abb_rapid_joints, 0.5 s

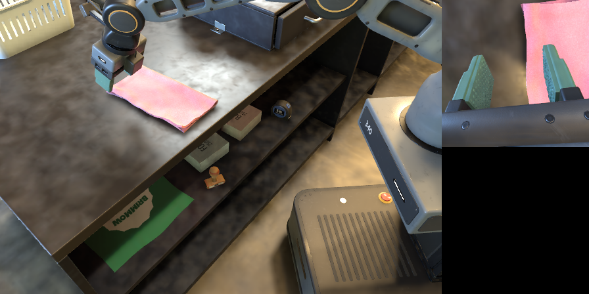R joints 9 58 48 -14 52 33, 733 -142 860, 34 -24 -91, -59 -81 0, 56. Torso joints 392. Camera 547 485 1322, -4 -66 -75, -100 7 -1
MoveAbsJ [9.1,58.0,48.3,-13.5,52.3,33.0], vmax, fine, tool0;
g_MoveTo 56.0;
Set_torso [391.6];

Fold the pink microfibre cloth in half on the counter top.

MoveAbsJ [2.6,48.7,55.8,-1.4,70.0,42.2], vmax, fine, tool0;
g_MoveTo 90.9;
